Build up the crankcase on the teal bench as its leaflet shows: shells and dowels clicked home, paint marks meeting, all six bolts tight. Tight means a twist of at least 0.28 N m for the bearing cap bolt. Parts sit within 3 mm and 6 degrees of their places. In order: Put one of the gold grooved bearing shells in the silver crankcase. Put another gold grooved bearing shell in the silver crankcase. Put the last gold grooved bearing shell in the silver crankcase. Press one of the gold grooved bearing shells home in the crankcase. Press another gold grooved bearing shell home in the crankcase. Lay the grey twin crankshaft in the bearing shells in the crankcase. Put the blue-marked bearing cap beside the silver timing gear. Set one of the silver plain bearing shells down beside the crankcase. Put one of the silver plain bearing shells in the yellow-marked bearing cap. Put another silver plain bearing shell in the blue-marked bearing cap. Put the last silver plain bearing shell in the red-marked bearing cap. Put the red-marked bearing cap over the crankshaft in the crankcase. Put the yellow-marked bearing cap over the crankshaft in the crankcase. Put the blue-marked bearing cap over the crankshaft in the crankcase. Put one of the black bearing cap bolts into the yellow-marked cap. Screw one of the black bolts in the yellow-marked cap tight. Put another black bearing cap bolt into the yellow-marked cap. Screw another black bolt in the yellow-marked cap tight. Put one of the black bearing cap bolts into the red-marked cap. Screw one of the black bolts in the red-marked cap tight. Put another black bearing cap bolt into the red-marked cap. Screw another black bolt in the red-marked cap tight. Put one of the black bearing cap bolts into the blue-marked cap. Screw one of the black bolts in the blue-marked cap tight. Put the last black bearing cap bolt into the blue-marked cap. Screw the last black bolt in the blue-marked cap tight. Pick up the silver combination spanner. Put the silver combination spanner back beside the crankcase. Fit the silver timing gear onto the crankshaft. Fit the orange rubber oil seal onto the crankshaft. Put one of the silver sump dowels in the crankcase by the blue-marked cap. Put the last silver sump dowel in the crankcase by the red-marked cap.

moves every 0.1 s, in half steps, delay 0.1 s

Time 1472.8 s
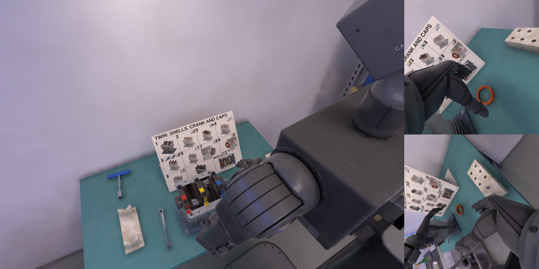C546 R595700388404499473484582555080t513491604i518588605m503588605r489588602l477586587e663613390 L537710389501600500523500403081t512510603i518411604m503410605r490410602l476412586e499659304

L472570513500454502500
L470570511500454502500
L474564509500458502500
L478554507502464502500
L482542505500472502500e525494529
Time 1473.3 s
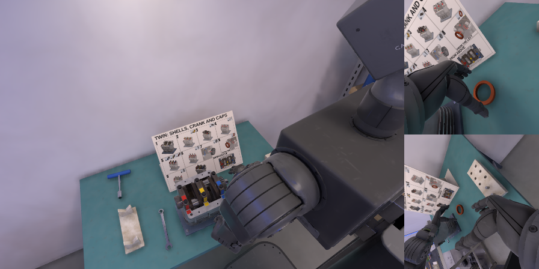C546 R595700388404499473484582555080t513491604i518588605m503588605r489588602l477586587e663613390 L532725393501600500555499417081t512510603i518411604m503410605r490410602l476412586e510659309

L486530502500480500500
L492516502500488500500
hold
hold
hold
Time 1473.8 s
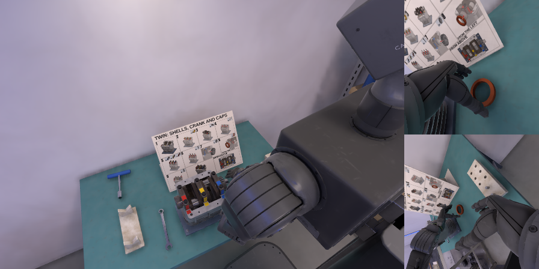C546 R595700388404499473484582555080t513491604i518588605m503588605r489588602l477586587e663613390 L529731394500600500566500425081t512510603i518411604m503410605r490410602l476412586e513659313

hold
hold
L498500498
L496500498
hold
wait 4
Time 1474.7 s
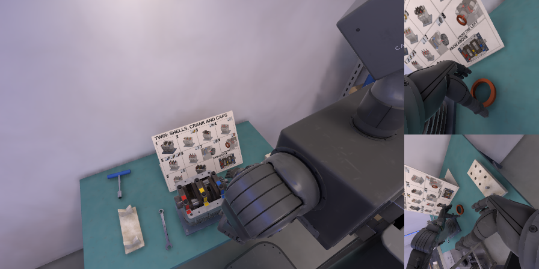C546 R595700388404499473484582555080t513491604i518588605m503588605r489588602l477586587e663613390 L529732394500600500567500425081t512510603i518411604m503410605r490410602l476412586e513659313

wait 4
L500502498e494498506
L500508498
L498512498
L498514496
L498512496e498496510
L500514496
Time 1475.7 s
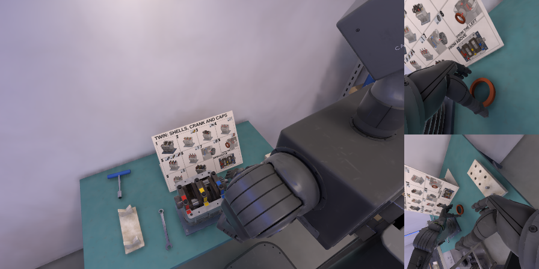C546 R595700388404499473484582555080t513491604i518588605m503588605r489588602l477586587e663613390 L529733394500600500567500425081t512510603i518411604m503410605r490410602l476412586e513658314

L498514498
L498514498
L498512498e498496512
L498512498
L500514498
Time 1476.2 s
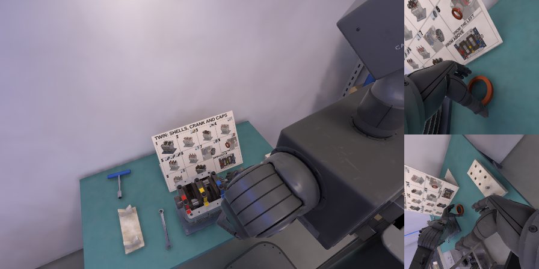C546 R595700388404499473484582555080t513491604i518588605m503588605r489588602l477586587e663613390 L529736394500600500567500426081t512510603i518411604m503410605r490410602l476412586e513658316

L500514498
L500512498e500496514
L498508498
hold
hold
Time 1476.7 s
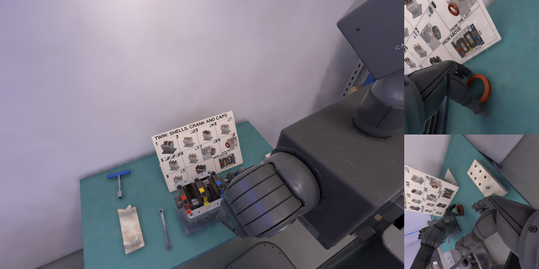C546 R595700388404499473484582555080t513491604i518588605m503588605r489588602l477586587e663613390 L529739394500600500567500425081t512510603i518411604m503410605r490410602l476412586e513657318

hold
hold
Lt500496501i500508501m500506500r500505500l500503502
hold
Lt500495501i500507501m500506501l500504502
Lt500494500i500505500m500506500r500504500l500504502
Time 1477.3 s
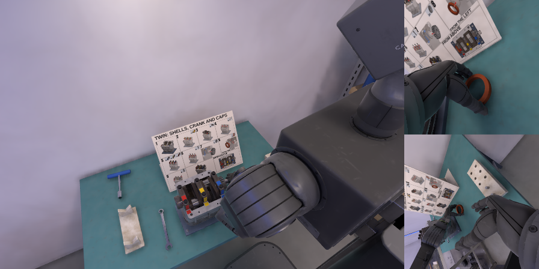C546 R595700388404499473484582555080t513491604i518588605m503588605r489588602l477586587e663613390 L528739394500600500567500425077t513507604i518419605m503416605r490414602l476415587e513657319

Lt500494500i500505500m500505500r500504500
Lt500495500i500504500m500505500r500504500
Lt500495500i500505500m500505500r500504500l500501501
Lt500495500i500505500m500505500r500504500l500502501
Lt500499500i500499500m500505500r500504500l500503501
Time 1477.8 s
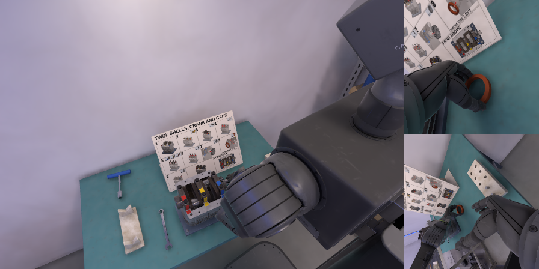C546 R595700388404499473484582555080t513491604i518588605m503588605r489588602l477586587e663613390 L528739394500600500567500425063t513500604i518424605m503424605r490420602l476418589e513657319

Li500499500m500505500r500504500l500504502
Lt500497500i500502500m501500500r500506500l500506502
Lt500490501i500505500m500501500r500507500l500506501
Lt500484500i500508500m500502499
Lt501482500i500509500m500505499
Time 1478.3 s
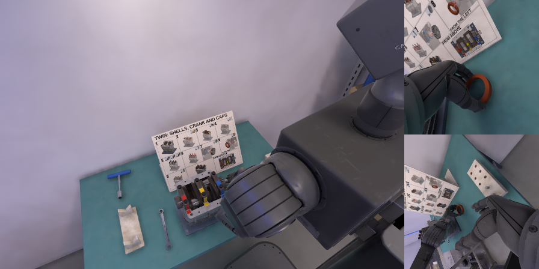C546 R595700388404499473484582555080t513491604i518588605m503588605r489588602l477586587e663613390 L528739394500600500567500425062t513499604i518424605m504425605r490428602l477427592e513657319

Lm500505500
Li500510500m500506500r500502500l500501500
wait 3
L502480500
L502458502e478502491
L504428504502500500500
L502404504504498498500
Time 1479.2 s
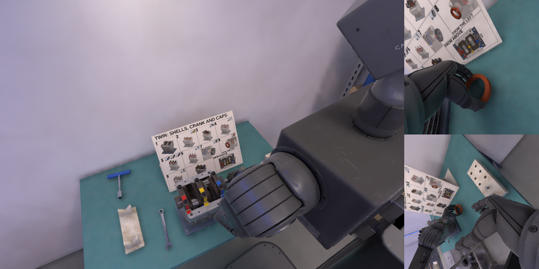C546 R595700388404499473484582555080t513491604i518588605m503588605r489588602l477586587e663613390 L529736394500600500567500426060t513498605i518425605m503426605r490430602l477430592e512657318

L500390502508498492500e453504471
L496382500512496488500
L490384498519496481500
L486386496523494475500
L484392496527492471500e451498455
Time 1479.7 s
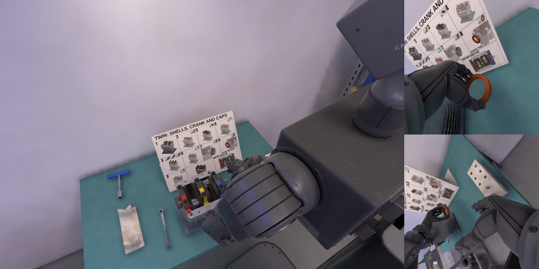C546 R595700388404499473484582555080t513491604i518588605m503588605r489588602l477586587e663613390 L529713395508599508568501427060t513498605i518425605m503426605r490430602l477430592e502658311

L484396496527492469500
L480398495529492469500
L474400493527494469500
L466406489525494467500
L455412483523496465500e443484452
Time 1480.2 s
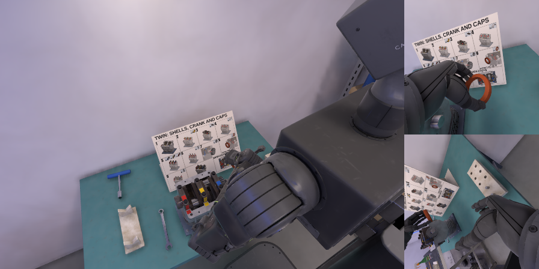C546 R595700388404499473484582555080t513491604i518588605m503588605r489588602l477586587e663613390 L525692395528592527572499431060t513498605i518425605m503426605r490430602l477430592e493657302

L443422478519496461500
L433432472515498460500
L425442466513498460500
L419446462511500460500
L417450460509500460500e414440433
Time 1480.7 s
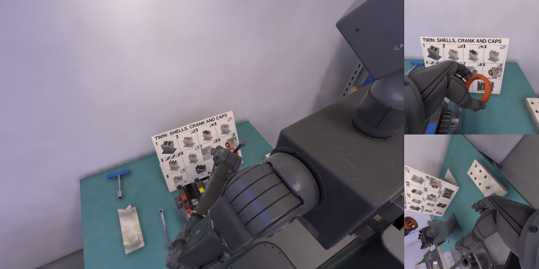C546 R595700388404499473484582555080t513491604i518588605m503588605r489588602l477586587e663613390 L514677391550578538572487432060t513498605i518425605m503426605r490430602l477430592e480653290

L417456458507500458500
L411464455505500458500
L406472449503500458500
L400484443499500460500
L398492439495500462500
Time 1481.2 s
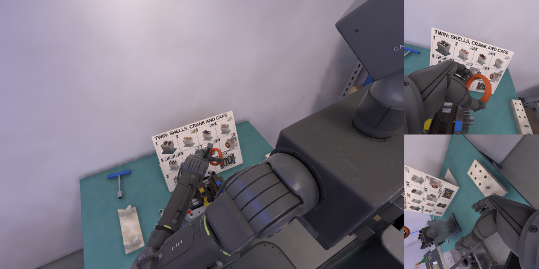C546 R595700388404499473484582555080t513491604i518588605m503588605r489588602l477586587e663613390 L496669382571558541565469431060t513498605i518425605m503426605r490431602l477430592e463638276

L396500435493498462500
L394506435491498464500
L394508435491496464500t500484499i499510500r500502500
L396508437491496464500
L400512437489496462500
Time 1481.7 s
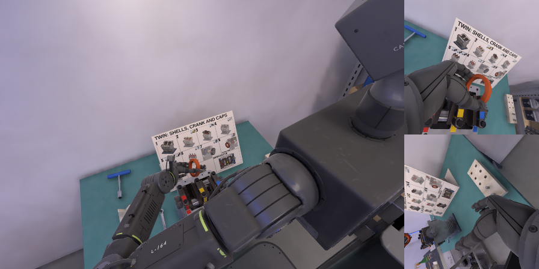C546 R595700388404499473484582555080t513491604i518588605m503588605r489588602l477586587e663613390 L478669370582542538556451433060t513497604i518425605m503426605r490431602l477430592e451617266

L404516435489498462500
L412528435489498462500
L420542436489496462500
L430560440487494460500
L440574444483494460500
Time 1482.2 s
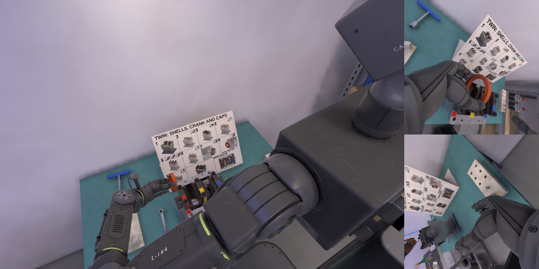C546 R595700387404499473484582555080t513491604i518588605m503588605r489588602l477586587e663613390 L456675356590520538541431440060t513497604i518425605m503426605r489432602l477430592e452616262

L461590451483494462500
L479600461481496467500
L503600474483496472500
L520588487485498480500
L528568495490500488500
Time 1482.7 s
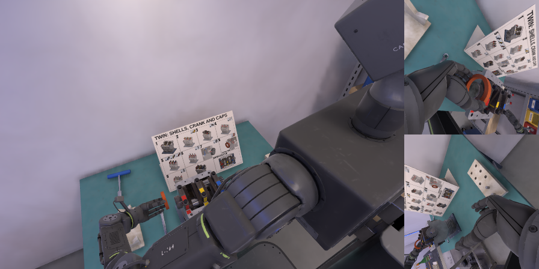C546 R595700387404500473484582555080t513491604i518588605m503588605r489588602l477586587e663613390 L449691347591503541526418449060t513497604i517425605m503426605r489432602l477430592e457629271

L526548499492500492500
L518528499
hold
L504504500
hold
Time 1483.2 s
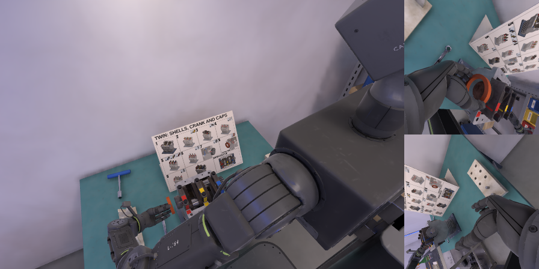C546 R595700387404499473484582555080t513491604i518588605m503588605r489588602l477586587e663613390 L453701347591500541520414454060t513497604i517425605m503426605r489432602l477430592e460635276

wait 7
L506498500500502502500
L512496504500502504500
L516496506498504506500
L518496505498504506500
hold
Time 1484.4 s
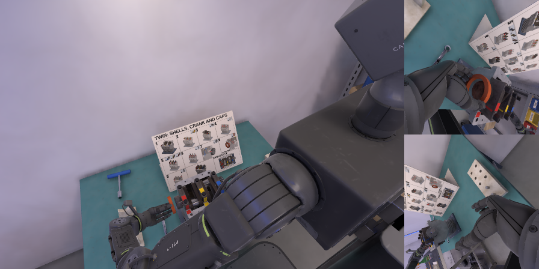C546 R595700387404499473484582555080t513491604i518588605m503588605r489588602l477586587e663613390 L454701348592502540521414454060t513497604i517425605m503426605r489432602l477430592e460635275

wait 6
L502500498
hold
hold
L502498498
hold
hold
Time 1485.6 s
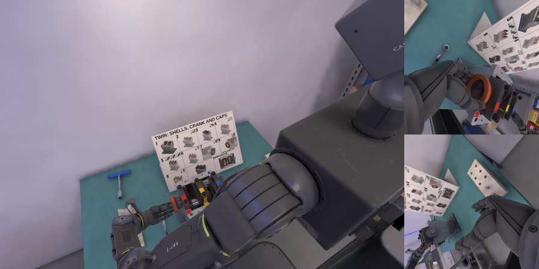C546 R595700388404499473484582555080t513491604i518588605m503588605r489588602l477586587e663613390 L456701348592503539522414454060t513497604i517425605m503426605r489432602l477430592e460634275

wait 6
L502500500
L504500500
L506498502
L508498502
L510498502
L512498502
